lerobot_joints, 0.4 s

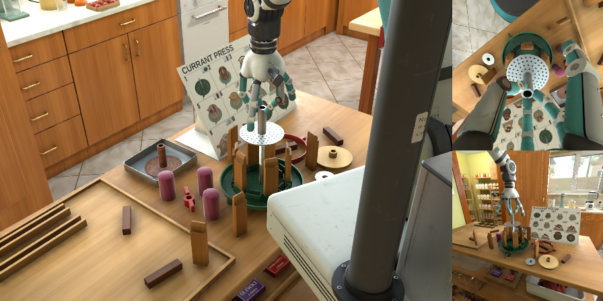R joints -3 21 112 0 46 -26, 549 24 271, 1 0 -100, 88 47 1, 17, tips 0 -15 146, 89 -29 145, 10 13 146, -11 14 146, -89 -29 145. Torso joints 830. Base. Camera -372 504 847, 77 -32 -56, -40 -92 -3
{"j1.pos": -2.7, "j2.pos": 21.0, "j3.pos": 112.2, "j4.pos": -0.1, "j5.pos": 45.8, "j6.pos": -25.5, "grip.pos": 11, "thumb_x.pos": 0.0, "thumb_y.pos": -15.2, "thumb_z.pos": 145.8, "index_x.pos": 89.5, "index_y.pos": -29.2, "index_z.pos": 144.9, "middle_x.pos": 9.8, "middle_y.pos": 13.1, "middle_z.pos": 146.1, "ring_x.pos": -10.7, "ring_y.pos": 14.3, "ring_z.pos": 146.4, "little_x.pos": -88.7, "little_y.pos": -28.9, "little_z.pos": 145.1, "t1.pos": 830.0, "forward.pos": 0.0, "left.pos": 0.0, "turn_left.pos": 0.0}

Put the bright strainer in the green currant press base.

{"j1.pos": -2.6, "j2.pos": 23.9, "j3.pos": 112.7, "j4.pos": -0.1, "j5.pos": 42.4, "j6.pos": -25.5, "grip.pos": 1, "thumb_x.pos": 0.0, "thumb_y.pos": -1.1, "thumb_z.pos": 137.5, "index_x.pos": 90.2, "index_y.pos": -29.2, "index_z.pos": 145.0, "middle_x.pos": 1.4, "middle_y.pos": 2.7, "middle_z.pos": 138.8, "ring_x.pos": -2.7, "ring_y.pos": 3.1, "ring_z.pos": 139.1, "little_x.pos": -89.4, "little_y.pos": -29.0, "little_z.pos": 144.9, "t1.pos": 830.0, "forward.pos": -0.1, "left.pos": 0.0, "turn_left.pos": 0.0}
